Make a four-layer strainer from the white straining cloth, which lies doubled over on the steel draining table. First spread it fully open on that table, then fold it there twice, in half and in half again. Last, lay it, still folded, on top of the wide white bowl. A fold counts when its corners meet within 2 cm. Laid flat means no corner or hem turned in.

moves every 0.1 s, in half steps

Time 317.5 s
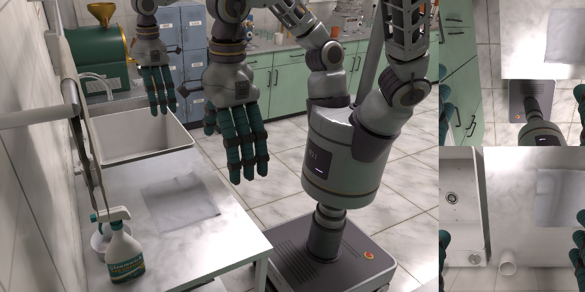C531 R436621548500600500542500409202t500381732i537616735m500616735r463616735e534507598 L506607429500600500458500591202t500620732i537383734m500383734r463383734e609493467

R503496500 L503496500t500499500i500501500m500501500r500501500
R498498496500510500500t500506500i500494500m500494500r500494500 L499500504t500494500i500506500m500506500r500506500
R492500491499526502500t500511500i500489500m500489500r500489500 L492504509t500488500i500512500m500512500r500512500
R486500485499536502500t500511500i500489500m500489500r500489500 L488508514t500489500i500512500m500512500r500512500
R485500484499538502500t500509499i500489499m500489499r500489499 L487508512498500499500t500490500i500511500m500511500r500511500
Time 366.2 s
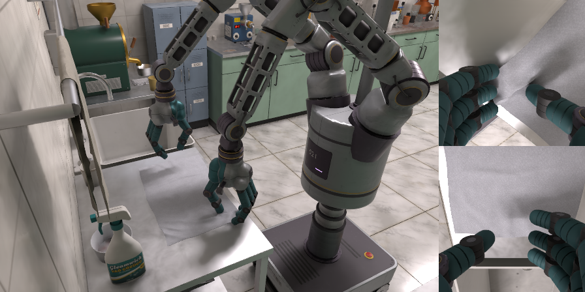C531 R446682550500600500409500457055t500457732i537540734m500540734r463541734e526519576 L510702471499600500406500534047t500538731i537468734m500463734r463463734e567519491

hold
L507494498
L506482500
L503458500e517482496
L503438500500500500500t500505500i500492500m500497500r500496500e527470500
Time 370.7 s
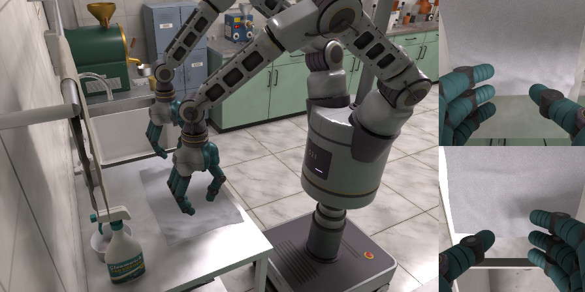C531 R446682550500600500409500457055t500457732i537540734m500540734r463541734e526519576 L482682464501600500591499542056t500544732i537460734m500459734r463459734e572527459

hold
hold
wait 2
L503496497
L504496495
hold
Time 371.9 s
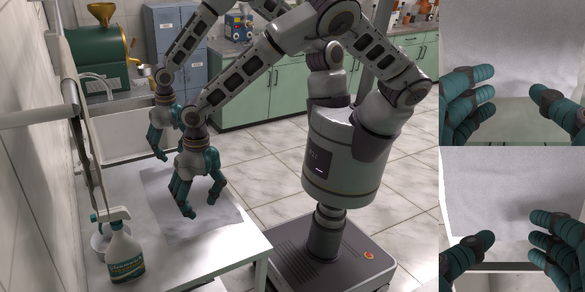C531 R446688549500600501409501458055t500457732i537540734m500540734r463541734e523523574 L483688463500600500591500542056t500544732i537460734m500459734r463459734e570530459

R495558493 L505560497499502502500e478542489
R501540496 L507540498e484530494
R504528498 L508530499e487524497
R503520500 L506520500e487522497
R503516500 L504518501e489522498
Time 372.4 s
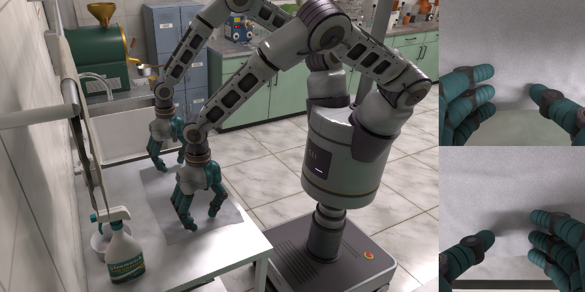C531 R445700548500600501409501458055t500457732i537540734m500540734r463541734e518531572 L484700463500600500591500542056t500544732i537460734m500459734r463459734e567536457

R503510500 L500512500e490518499
R503506500 L503506500e493514499
Le493512499
Ri500501501m500501501
hold
Li500499501m500500501
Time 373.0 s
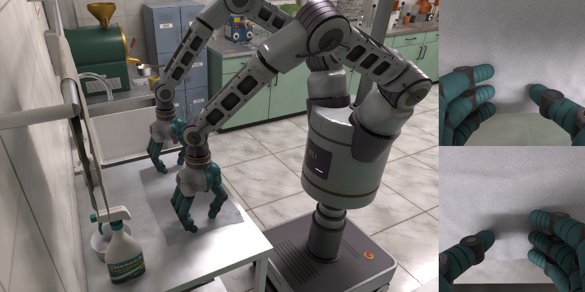C531 R445701548500600500409500458055t500457732i537540734m500540734r463541734e518531572 L484701463500600500591500542056t500543732i537460734m500459734r463459734e566537457

Ri500502501m500502501
Rt500502500i500499500m500498500r500498500 Lt500498500i500501500m500502500r500502500
Rt500504500i500496500m500495500r500496500 Lt500495500i500504500m500505500r500505500
R502504501r500495500 Li500505500
Rt500504500i500496500m500496500r500496500 Lm500505500r500505500
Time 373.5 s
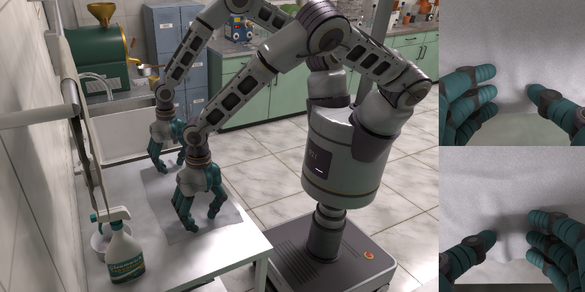C531 R445701548500600500409500458048t500460731i537536734m500536734r463537734e518531572 L484701463500600500591500542048t500540732i537464734m500464734r463463734e566537457

Rt500504500i500496500m500496500r500496500 Lt500496500i500504500m500504500r500504500
R504504501t500504500m500496500r500496500 Lt500496500i500504500m500504500r500504500
Rt500504501i500496501m500496501r500496501 Lt500496500i500504500m500504500r500504500
Rt500504501i500497501m500496501r500496501 Lt500496500i500504500m500504500r500504500
Rt500504500i500496500m500496500r500496500 Lt500496500i500504500m500504500r500504500
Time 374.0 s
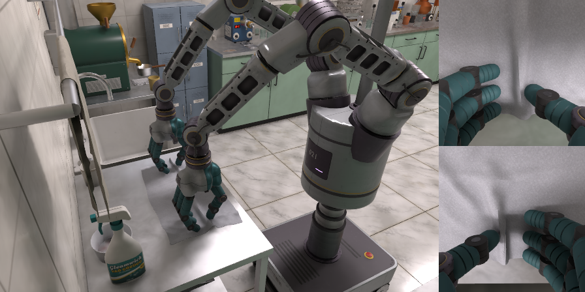C531 R445701548500600500409500458037t500465732i537531734m500530735r463531735e518531572 L484702463500600500591500542037t500535731i537469734m500470734r463469734e566537457

Rt500505500i500495500m500495500r500495500 Li500504501m500504501r500504501
Rt500505500i500495500m500495500r500495500 Lt500497501i500504501m500504501r500504501
Rm500496500r500495500 Lt500497500i500504500m500504500r500505500
Rt500504500i500496500m500496500r500495500 L503504500t500497501i500505500m500505500r500506500
Rt500504500i500496500m500496500r500495500 L503504500t500496501i500505500m500505500r500506500
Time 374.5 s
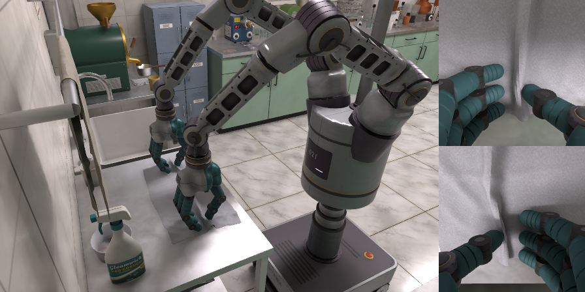C531 R445701548500600500409500458024t500471731i537525734m500523734r463523734e518532571 L484701463500600500591500542026t500531731i537476734m500476734r463476735e566537457

Rt500504500m500496500r500495500 Li500504500m500505500r500505500
Rt500504500i500496500m500496500r500496500 Lt500496500i500505500m500505500r500505500
Rt500504500m500496500r500496500 Lt500495500i500505500m500505500r500505500
Rt500503501i500497501m500496501r500496501 Lm500505500r500505500
Rt500503501i500497501m500496501r500496501 Lt500496500i500504500m500505500r500505500
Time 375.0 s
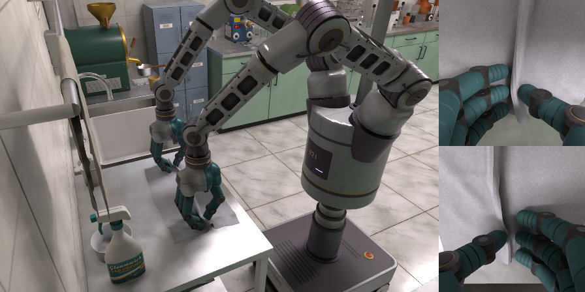C531 R445701548500600500409500458012t500477731i537519734m500517734r463517735e518532571 L484701463500600500591500542012t500524731i537483734m500483734r463484735e566537457

Rt500503501i500496501m500496501r500496501 Lt500496500i500504500m500505500r500505500
Rt500504500i500495500m500495500r500494500 Li500504500m500505500r500505500
Rt500505500i500495500m500495500r500494500 Lt500497501i500504500m500505500r500505500
Rt500505500i500495500m500495500r500494500 Lt500497501i500504500m500505500r500505500
Ri500496500m500495500r500495500 Lt500497501i500504500m500505500r500505500
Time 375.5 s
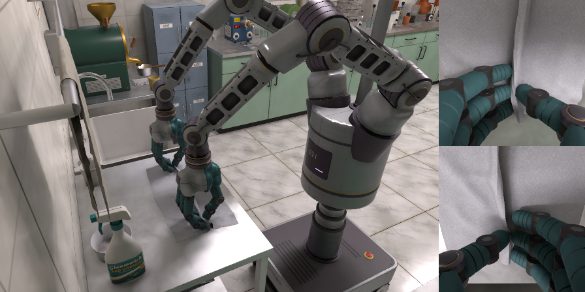C531 R445701548500600500409500458001t500482732i537512734m500511735r463509735e518531571 L484701463500600500591500542003t500520732i537488734m500489735r463492735e566537457

Rt500504500i500495500m500495500r500496500 Lt500501500i500504500m500506500r500504500
Rt500499500i500495500m500499499 Lt500502500i500504500m500501499r500503500
Ri500495500 Li500504500
Rt500502499i500500499m500497499r500499499 Lt500498500i500499500m500503499
Rt500506498i500500499m500495499r500497499 Lt500495499i500500499m500505499r500502499
Rt500509497i500499499m500494498r500496498 Lt500492497i500501498m500507498r500503498
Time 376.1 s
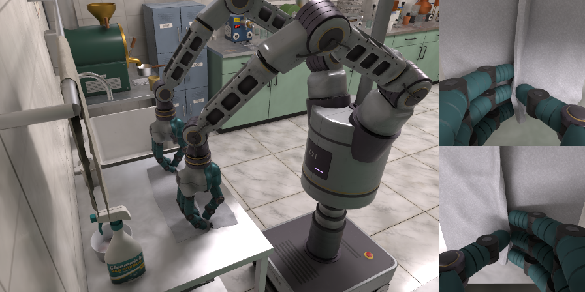C531 R445701548500600500409500458000t500482731i537507734m500510735r463505734e518532571 L484701463500600500591500542002t500520732i537492734m500490735r463495735e566537457

Rt500510497i500498499m500493498r500496498 Lt500491497i500503499m500507498r500504498
R500504500 L501504498
R498504499m500493498 L498504499
R497504497 L496504499
R497506497 L496504499
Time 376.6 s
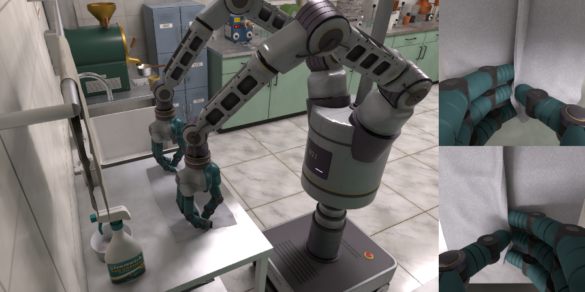C531 R445701548500600500409500458000t500483732i537506733m500511735r463501733e518532571 L483701463500600500591500542000t500518731i537495733m500490735r463499733e566538457

R497506497 L497504497
R498506496 L497504497
R498506496 L496504499
R498506496 L496504499
R497506497 L497504500
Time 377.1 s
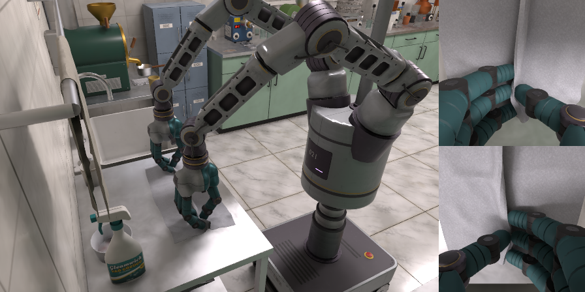C531 R443701547500600501409500458000t500483732i537506733m500511735r463501733e517533571 L481701462500600500591500542000t500518731i537495733m500490735r463499733e565539457

R497506497 L497504500
R497506497 L496504499
R498506496 L496504499
R498506496 L497504497
R498506496 L498504499
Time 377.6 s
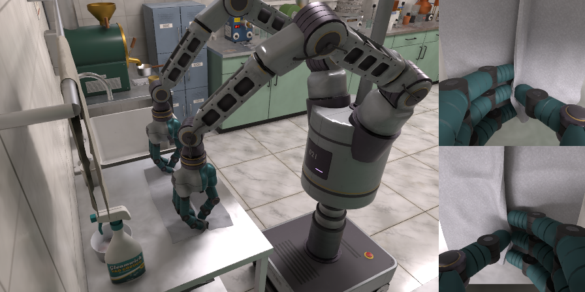C531 R442701546500600501409500458000t500483732i537506733m500511735r463501733e517534570 L480701462500600500591500541000t500518731i537495733m500490735r463499733e564540458

R497506497 L498504499
R497506497 L496504499
R497506497 L496504499
R498506496 L496504499
R498506496 L497504497
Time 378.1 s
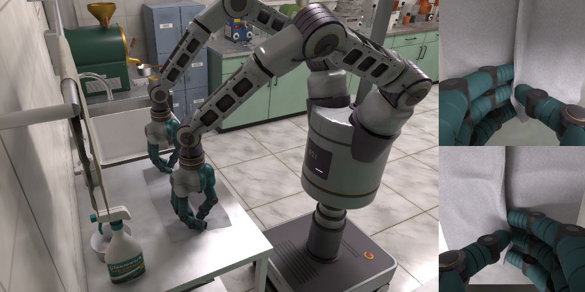C531 R441701545500600501409500458000t500483732i537506733m500511735r463501733e516535570 L478701462500600500591500542000t500518731i537495733m500490735r463499733e564541458

R498506496 L497504497
R498506496 L497504497
R497506497 L497504497
L498504499
hold
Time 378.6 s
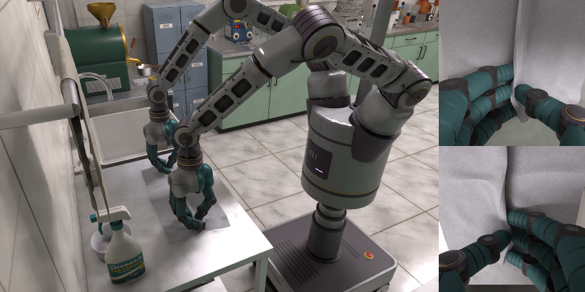C531 R440701544500600501409500458000t500483732i537506733m500511735r463501733e516536569 L477701461500600500591500542000t500518731i537495733m500490735r463499733e563542458

hold
R501504498
R501500498 L503500500
R503496500 L503496500
R503488500 L503486500m500508497
R503476500e504496495 L503476500
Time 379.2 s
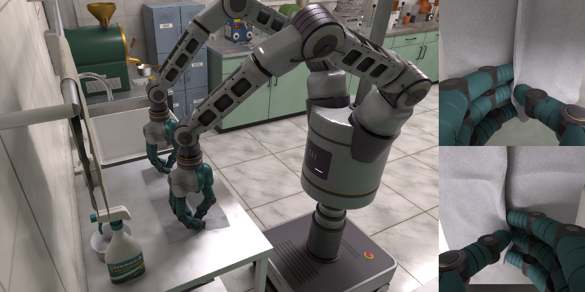C531 R440700544500600500409500458000t500484732i537506733m500511735r463501733e516535569 L477700461500600500591500542000t500517731i537495733m500489736r463499733e564541458

R503464500e507490495 L503464500
R504456501e508486499 L504458501
R503450500e509484502 L503450500
R503448500e509484502 L503448500
R501462498e504494498 L501464498
